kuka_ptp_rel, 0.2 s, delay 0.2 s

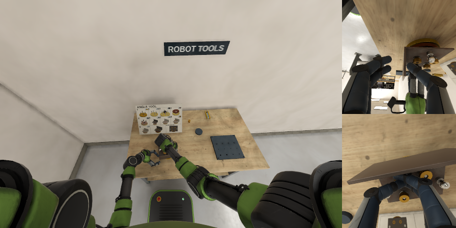R joints -38 15 63 -32 -102 -54, 449 -4 74, 0 0 -100, -4 100 0, 0, tips 0 7 134, 12 -3 140, -12 15 147. L joints 7 -21 96 55 -43 161, 381 105 105, 4 -67 -74, 100 5 0, 32, tips 0 25 145, 12 -24 147, -12 -24 147. Torso joints 835. Base. Head 0 52. Camera 106 2 1014, 62 0 -78, 0 -100 0

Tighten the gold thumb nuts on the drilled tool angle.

R: PTP_REL {A1 -0.06, A2 0.05, A3 0.05, A4 -0.01, A5 -0.14, A6 -0.01}
R: GRIP(42.1)
R: SET_thumb({thumb_x 0.0, thumb_y -10.8, thumb_z 1.1})
R: SET_index({index_x 0.0, index_y 10.0, index_z 0.7})
R: SET_middle({middle_x 0.0, middle_y 3.5, middle_z 0.2})
L: PTP_REL {A1 0.14, A2 0.04, A3 -0.07, A4 0.10, A5 -0.10, A6 -0.14}
L: GRIP(31.5)
SET_base({forward 0.0, left -0.2, turn_left -0.05})
